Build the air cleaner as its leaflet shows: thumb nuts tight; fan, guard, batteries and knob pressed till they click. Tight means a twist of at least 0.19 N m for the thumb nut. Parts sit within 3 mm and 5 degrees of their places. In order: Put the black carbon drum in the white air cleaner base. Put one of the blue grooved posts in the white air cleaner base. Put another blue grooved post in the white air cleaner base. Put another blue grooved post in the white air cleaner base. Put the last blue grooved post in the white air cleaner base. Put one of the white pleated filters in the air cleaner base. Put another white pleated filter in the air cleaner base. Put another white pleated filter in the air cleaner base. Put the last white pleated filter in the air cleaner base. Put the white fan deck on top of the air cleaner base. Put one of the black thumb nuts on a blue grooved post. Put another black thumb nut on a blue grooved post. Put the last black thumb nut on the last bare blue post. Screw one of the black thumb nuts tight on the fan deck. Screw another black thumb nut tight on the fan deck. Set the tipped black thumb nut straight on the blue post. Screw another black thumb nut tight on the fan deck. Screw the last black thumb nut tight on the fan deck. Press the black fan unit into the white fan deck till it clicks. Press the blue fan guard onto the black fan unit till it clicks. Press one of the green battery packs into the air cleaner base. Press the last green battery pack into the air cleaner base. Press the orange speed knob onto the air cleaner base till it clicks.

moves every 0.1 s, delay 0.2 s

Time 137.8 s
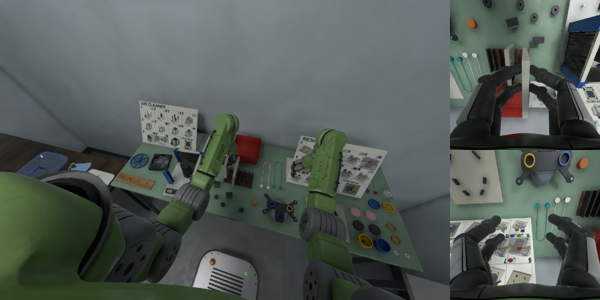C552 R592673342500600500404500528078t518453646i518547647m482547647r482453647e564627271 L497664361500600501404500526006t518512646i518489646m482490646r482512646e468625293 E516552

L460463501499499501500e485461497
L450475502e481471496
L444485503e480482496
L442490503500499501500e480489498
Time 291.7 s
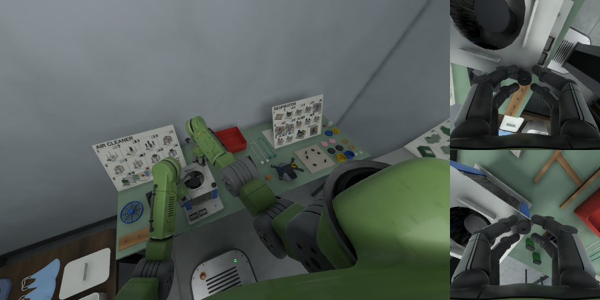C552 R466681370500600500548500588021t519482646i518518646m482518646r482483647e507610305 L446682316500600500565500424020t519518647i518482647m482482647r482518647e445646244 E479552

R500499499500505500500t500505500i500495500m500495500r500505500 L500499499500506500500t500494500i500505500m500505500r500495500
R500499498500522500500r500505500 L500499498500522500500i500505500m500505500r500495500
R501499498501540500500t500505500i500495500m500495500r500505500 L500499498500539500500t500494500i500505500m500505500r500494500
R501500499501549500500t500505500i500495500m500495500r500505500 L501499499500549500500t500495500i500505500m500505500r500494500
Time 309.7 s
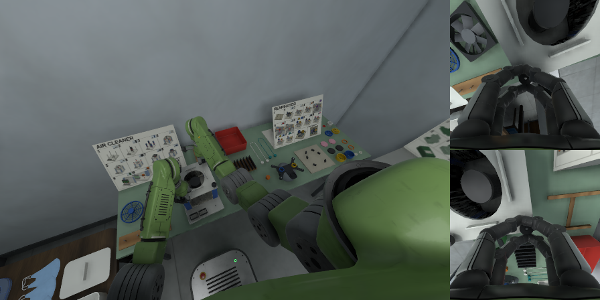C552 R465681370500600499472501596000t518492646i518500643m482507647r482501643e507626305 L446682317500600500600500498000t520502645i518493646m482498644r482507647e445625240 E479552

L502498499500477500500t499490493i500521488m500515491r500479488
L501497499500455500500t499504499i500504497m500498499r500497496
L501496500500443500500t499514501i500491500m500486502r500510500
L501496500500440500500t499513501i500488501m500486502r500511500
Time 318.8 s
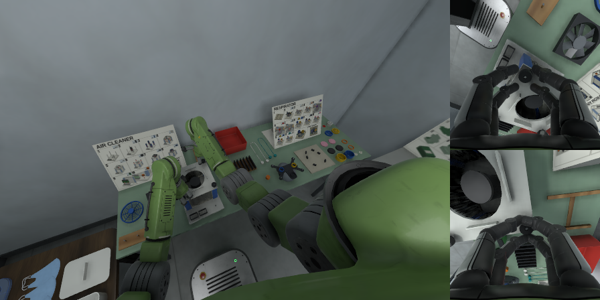C552 R465681370500600500473500596000t518492646i518500643m482507647r482500644e507626305 L446680317500600501404500528020t519518646i518482646m482482647r482518646e445638242 E479552

L502500500500441499500
L502499500500441499500
L501501500500441500500
L501502500499440500500
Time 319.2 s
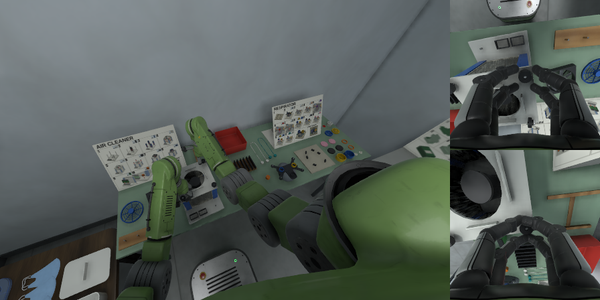C552 R465681370500600500473500596000t518492646i518500643m482507647r482500644e507626305 L446680317500600501410500456020t519518646i518482646m482482647r482518646e445641243 E479552

L501503500500440500500
L501503501500441500500e500502501
L501503500500441500500
L501503499500441500500
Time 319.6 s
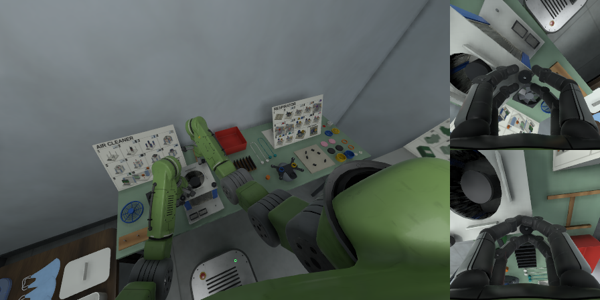C552 R465681370500600500473500596000t518492646i518500642m482507647r482500644e507626305 L446681317500600500474500403020t519518646i518482646m482482647r482518646e445643244 E479552

L501501500500444500500
L501500501500450500500
L501499500500466500500
L502500499501483500500
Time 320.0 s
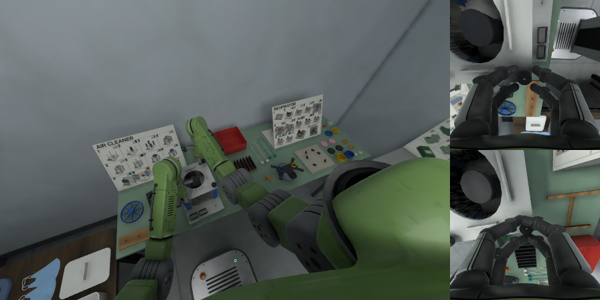C552 R465681370500600500473500596000t518492646i518500643m482507647r482500644e507626305 L446682317500600500552500415020t519518646i518482646m482482647r482518646e445645245 E479552

L502500500501493500500
hold
hold
hold
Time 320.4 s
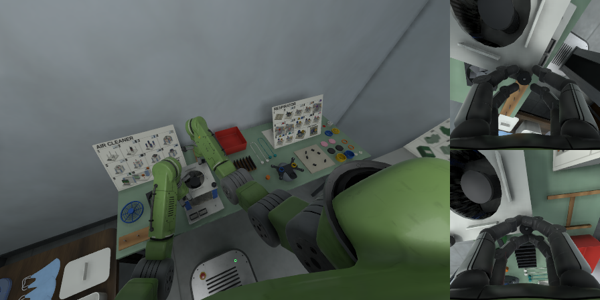C552 R465681370500600500473500596000t518492646i518500643m482507647r482501643e507626305 L446682317500600501572500430020t519518646i518482646m482482647r482518646e445646245 E479552

L501499500500501500500t500496500i500505500m500505500r500495500
L501499500500506500500
L501500500500522500500t500496500i500505500m500505500r500495500
L501500500499540500500t500496500i500505500m500505500r500495500
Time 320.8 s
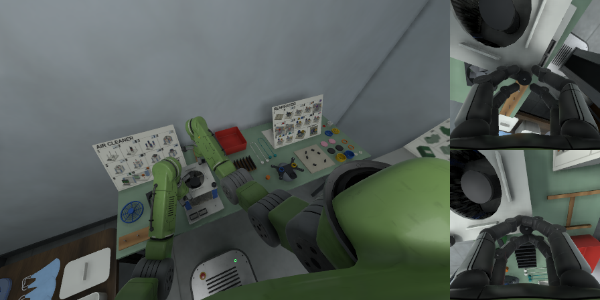C552 R465681370500600500473500596000t518492646i518500643m482508648r482501643e507626305 L446682317500600501569500428013t519515646i518485647m482485647r482514647e445645245 E479552

Rr500529479 L501499500500549501500t500496500i500505500m500505500r500495500
L501500500500551501500t500496500i500505500m500505500r500495500
L501500500500551500500t500496500i500505500m500506500r500495500
L501500500500551500500t500496500i500505500m500505500r500495500
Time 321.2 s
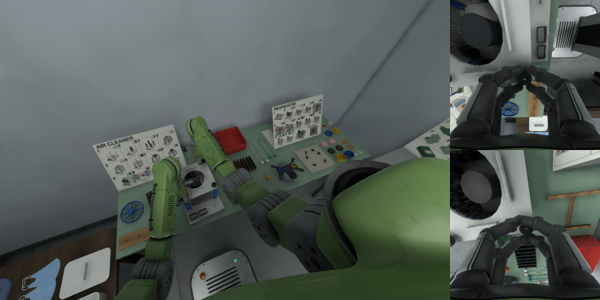C552 R465681370500600500473500596000t518492646i518500643m482508648r482501643e507626305 L446682317500600500514500401003t519510646i518491647m482491647r482509647e445644244 E479552

L502499500500551500500t500496500
L502500500500551501500t500497499i500505498m500506498r500494498
L502499500500551500500t500489494i500517491m500518490r500482490
L501499500500551500500t500480489i500530482m500530481r500469481
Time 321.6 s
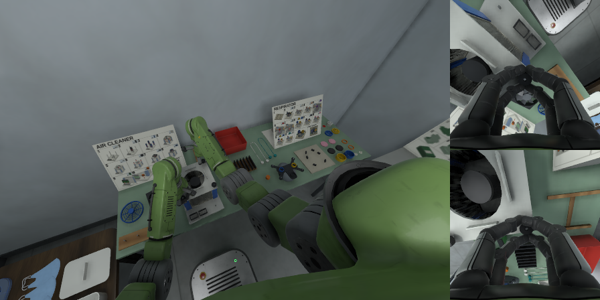C552 R465681370500600500473500596000t518492646i518500642m482508648r482501643e507626305 L446682317500600500437500423000t519507646i518494647m482495647r482507648e446642244 E479552

L501499500500551500500t500475484i500537474m500537473r500462473
L502500500500551501500e500491498
L502500500500551501500m500534476
L501500500500551501500
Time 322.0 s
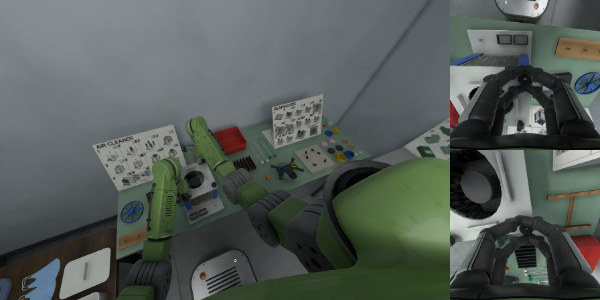C552 R465681370500600500473500596000t518492646i518500642m482508648r482501643e507626305 L446682317500600500403500476000t519505645i518495646m482497645r482504646e445640243 E479552

L501499500500551500500
L501499499500551500500m500535475
L501500500500551500500t499478486i500534475
L501500500500551500500
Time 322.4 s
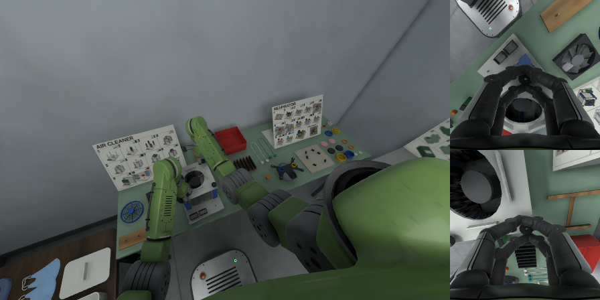C552 R465681370500600500473500596000t518492646i518500643m482508648r482501643e507626305 L446682317500600500416500555000t519503644i518496646m482498645r482505646e445637242 E479552

L501500500500551501500
L501499500500551501500
L501499500500551500500m500533476
L501499500500551500500
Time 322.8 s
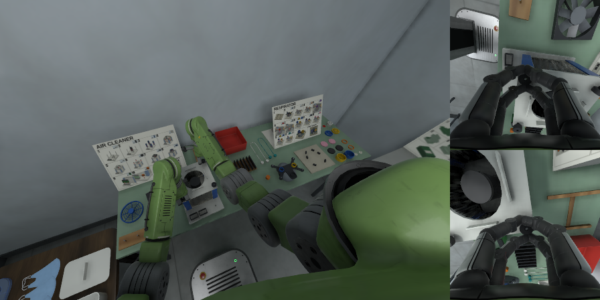C552 R465681370500600500473500596000t518492646i518500643m482508648r482501643e507626305 L446682317500600500465500594000t519502644i518496646m482499645r482505647e445634242 E479552

L502500501501551500500
L502500500500551500500i500536474
L501500500500551500500t500482489i500534477m500530479r500465476
L502500500500551500500t500481489i500536474m500533476r500462473
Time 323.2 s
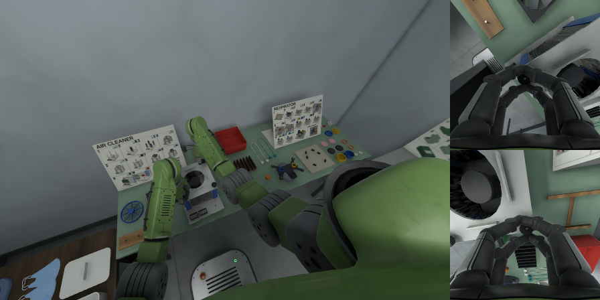C552 R465681370500600500473500596000t518492646i518500643m482508648r482501643e507626305 L446682317500600500537500593000t519500643i518495647m482499645r482506647e445631241 E479552

L502500500500551500500i500537473r500461472
L501500500500551500500t499482489
L501500500501551500500
L501500500501548501500t499485491i500536475m500530479r500463475
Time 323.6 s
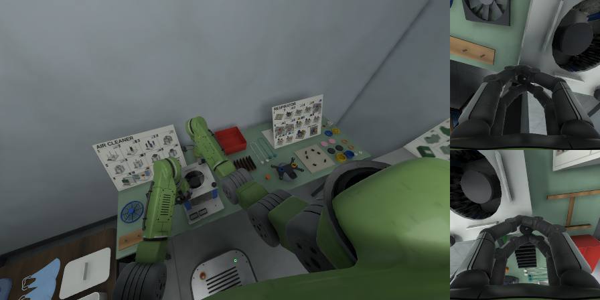C552 R465681370500600500473500596000t518492646i518500643m482508648r482501643e507626305 L446682317501600500589500545000t519499643i518493648m482499645r482507648e445628241 E479552

L502499500500531500500t500483489i500539471m500531477r500463473
L501499500500513500500
L501499500500502500500t500485490i500537474m500528480r500465475
L501500500t499490495i500531481m500522487r500470482
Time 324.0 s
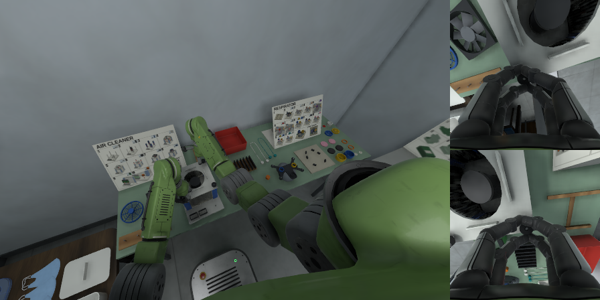C552 R465681370500600500473500596000t518492646i518500643m482508648r482501643e507626305 L446682317501600500600499500000t519499642i518492648m482500644r482507648e445627240 E479552

L501500500500496500500i500530481r500470482
L501499500500477500500t499496498i500521487m500513492r500478487
L501497500500455500500t500508501i500504494m500496499r500495494
L501496500500444500500t500516503i500492498m500484502r500508498
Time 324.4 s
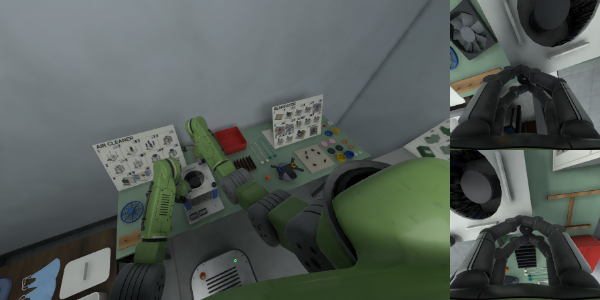C552 R465681370500600500473500596000t518492646i518500643m482508648r482501643e507626305 L446682317501600500599499513000t519500643i518492648m482500644r482509649e445627240 E479552

L502496500500441500500t500516504i500490499m500484503r500509499
L502497500499441500500r500509501
L501497500499441500500
L501498500500441500500t500501500
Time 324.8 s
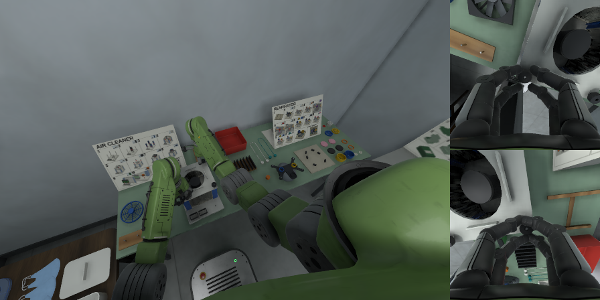C552 R465681370500600500473500596000t518492646i518500643m482508648r482501643e507626305 L446680317500600500558499581017t519517647i518484646m482484646r482516647e445630241 E479552

L501499500500441500500
L502499500500442500500
L501500500500442500500e500505503
L501500500500442500500
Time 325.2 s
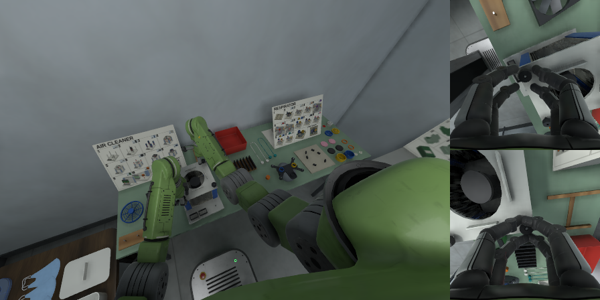C552 R465681370500600500473500596000t518492646i518500642m482508648r482501643e507626305 L446680317500600501468499595020t519518647i518482646m482483647r482518647e445634242 E479552

L501500500499441500500
L501499501500441500500
L502500500500441500500
L502500500500441500500
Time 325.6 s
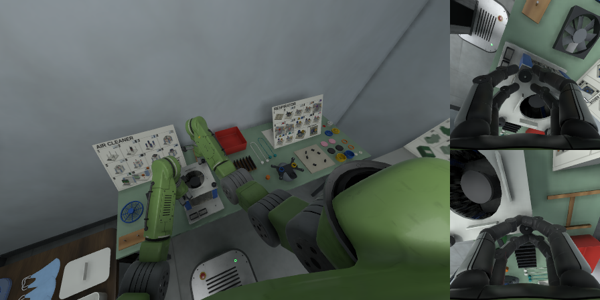C552 R465681370500600500473500596000t518492646i518500642m482508648r482501643e507626305 L446679317500600501413500549020t519518647i518482646m482483647r482518647e445636242 E479552

L501500500500441500500
L501499500500441500500
L501500500500442499500
L501501500500442499500
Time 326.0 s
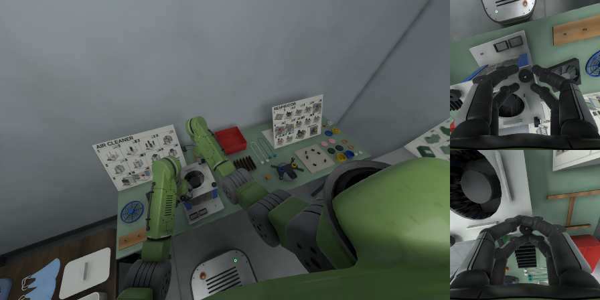C552 R465681370500600500473500596000t518492646i518500643m482508648r482501643e507626305 L446679317500600501405500467020t519518647i518482646m482483647r482518647e445639243 E479552

L501502500500442500500
L501503500500441500500
L502503500500441500500
L502503500500441500500e500502501
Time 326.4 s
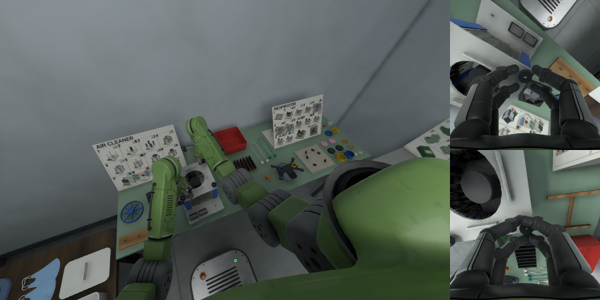C552 R465681370500600500473500596000t518492646i518500643m482508648r482501643e507626305 L446680317500600501461500408020t519518647i518482646m482483647r482518647e445643244 E479552

L501503500500442500500
L501502500500445499500
L501500500500451500500
L501499500500467500500
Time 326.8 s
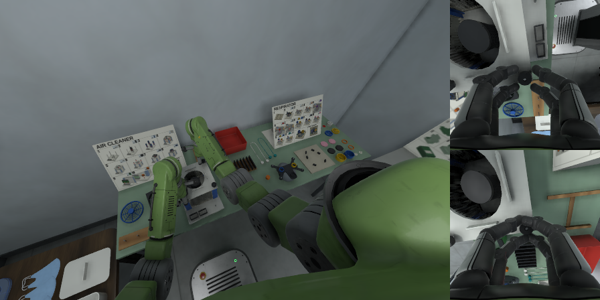C552 R465681370500600500473500596000t518492646i518500643m482509648r482501643e507626305 L446682317500600500541500409020t519518647i518482646m482483647r482518647e445644244 E479552

L501499500500483500500
L501500499500493500500
hold
hold
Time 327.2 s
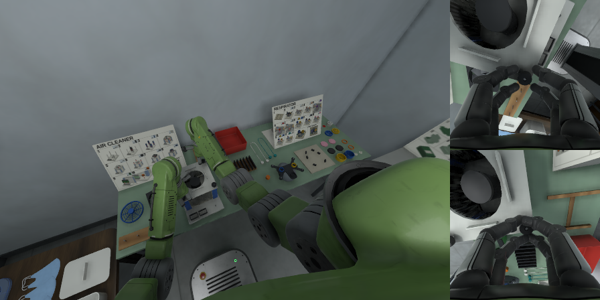C552 R465681370500600500473500596000t518492646i518500642m482508648r482501643e507626305 L446682317500600500569500427020t519518647i518482646m482483647r482518647e445645245 E479552

L501499500500500500500
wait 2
L501500500500501500500t500497500i500502500m500503500r500497500
L501500500500505500500t500495500i500505500m500505500r500495500
L501500500500522500500t500495500m500506500r500495500
L501500500500540500500t500495500i500505500m500506500r500495500
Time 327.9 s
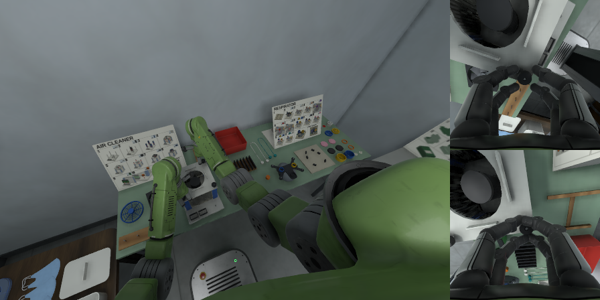C552 R465681370500600500473500596000t518492646i518500642m482508648r482501643e507626305 L446682317500600500568500426017t519516647i518483646m482484647r482517647e445645245 E479552

L501499500500549501500t500495500i500505500m500506500r500495500
L501499500500551501500t500495500i500505500m500506500r500494500
L502500500500551500500t500495500i500505500m500506500r500494500
L502500500500551500500t500495500i500505500r500494500
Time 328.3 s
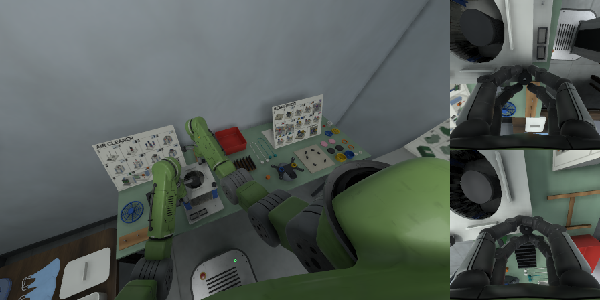C552 R465681370500600500473500596000t518492646i518500642m482508648r482501643e507626305 L446682317500600500519500402004t519510647i518489647m482491647r482510647e445644244 E479552

L501500500500551500500t500499500i500501500m500502499r500498499
L501499500500551500500t500492496i500511495m500513494r500487494
L501499500500551500500t500483491i500524487m500525486r500475486
L502499500500551501500t500475485i500535477m500535476r500464476
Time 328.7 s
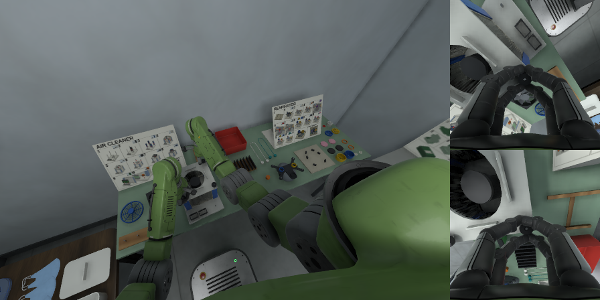C552 R465681370500600500473500596000t518492646i518500642m482508648r482501643e507626305 L446682317500600500448500414000t519506647i518492647m482494647r482507647e445642243 E479552

L502499500500551501500t500475484i500536475m500536474r500462474
L502499500500551500500r500463474
L502500500500551500500
L501500500500551500500t499477485e500491498
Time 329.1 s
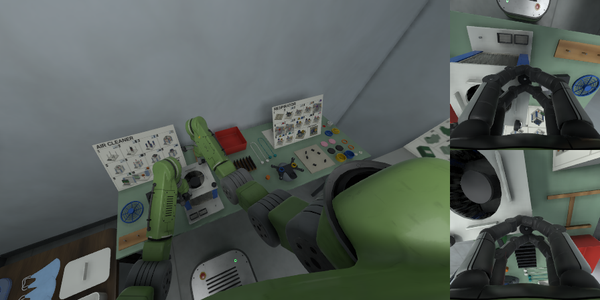C552 R465681370500600500473500596000t518492646i518500642m482508648r482501643e507626305 L446682317500600500404500471000t519502645i518495645m482498646r482504646e445639243 E479552

L501500500500551500500
L501500499500551500500
L501500500500551501500
L501499500500551501500
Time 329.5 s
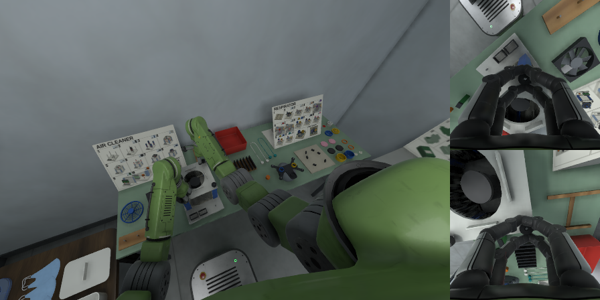C552 R465681370500600500473500596000t518492646i518500642m482509648r482501643e507626305 L446682317501600500414500550000t519502645i518495646m482498645r482505647e445636242 E479552

L501499500500551500500
L501500500500551500500
L501500500501551500500r500463473
L502499500501551500500
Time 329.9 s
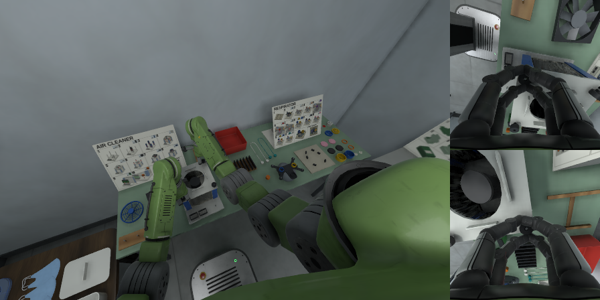C552 R465681370500600500473500596000t518492646i518500642m482509648r482501643e507626305 L446682317500600500461500592000t519501645i518495646m482498645r482506647e445633242 E479552

L501499500500551500500m500532477
L501500500500551501500
L501500500500551501500
L501500500500551500500
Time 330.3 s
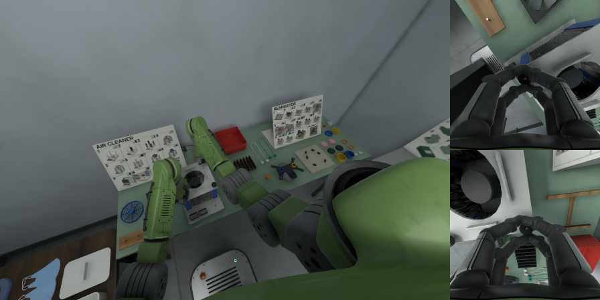C552 R465681370500600500473500596000t518492646i518500642m482509648r482501643e507626305 L446682317501600500532500595000t519501645i518494646m482500644r482507647e445631241 E479552

L501499500500551500500t500480487
L502499500500551500500
L501500500500551500500t499482489i500534477m500529480r500463475
L501500500500548500500t499484490i500531480m500526483r500466478
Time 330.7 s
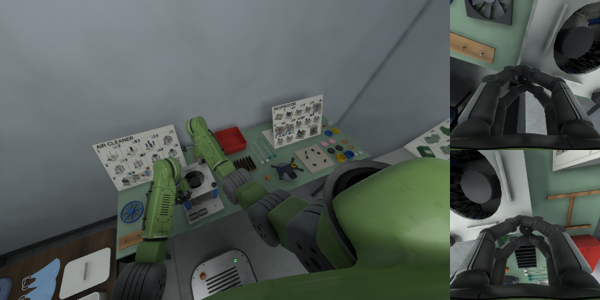C552 R465681370500600500473500596000t518492646i518500642m482509648r482501643e507626305 L446682317500600500591500541000t519500644i518493647m482500644r482508648e445628241 E479552

L501500500500531500500t499482489i500535477m500529480r500463475
Lt500480487i500538473m500532477r500460472
L501500500500502500500t500482489i500536476m500529480r500463475
Lt499488493i500528484m500521487r500471483
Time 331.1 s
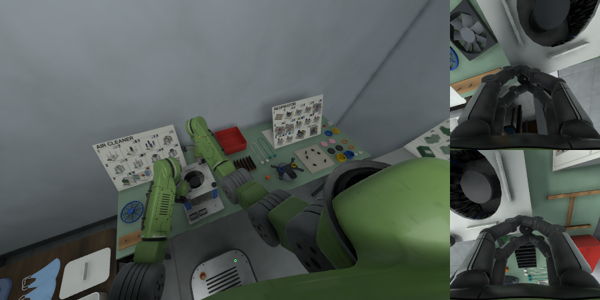C552 R465681370500600500473500596000t518492646i518500642m482509648r482501643e507626305 L446682317500600500600500497000t519500644i518491648m482500644r482508648e445626241 E479552

Lt499490495i500524487m500518490r500474486
R503500502501496500500t500526485i500474482r500529480 L501499500500496500500
R503500502501477500500t500517490i500484490m500472482r500517489 L501500500500476500500t500497497i500515491m500509494r500483490
R503500502500457499500t500498497i500506500m500496494r500494499 L502500500500454500500t500512501i500498497m500490500r500502496
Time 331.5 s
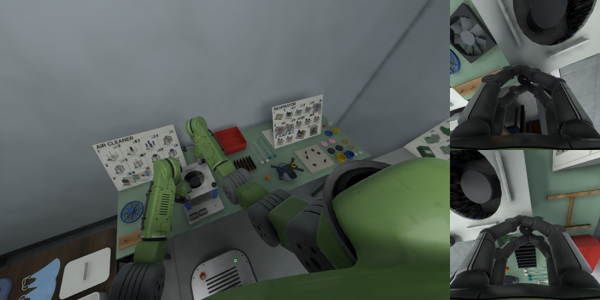C552 R465681370500600500472500596000t518492646i518500642m482509648r482501643e507626305 L446682317500600500600500497000t519501644i518491648m482499645r482508648e445626241 E479552

R503501502500445499500t500485500i500522503m500514498r500477503 L502500500500442500500t500522502i500485499m500478502r500515499
R503501501500442500500t500484501i500523504m500516499r500475504 L501499500500440500500t500521502i500483500m500479502r500517500
R502500500500442500500i500524505 L501499499500440500500
R501500498500443500500i500514502r500492501 L501499499500440500500
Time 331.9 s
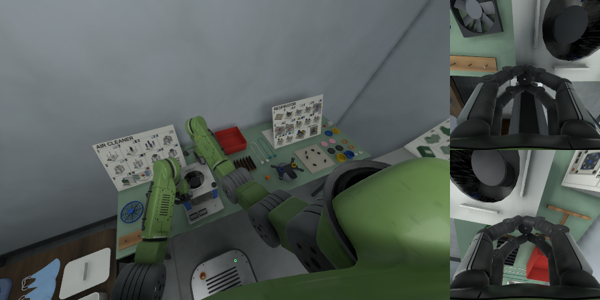C552 R466681370500600500417500556020t518480646i518515645m482518646r482483645e507625305 L446682317501600500575499566023t519521646i518481646m482482646r482519647e445629240 E479552

R500498498500443500500i500504500 L501500499500439500500e500505502
R500499498500443500500i500499500 L500500498500439500500
R500499499500443500500 L500499498500440500500
R501500499500444500500 L501499499500440500500
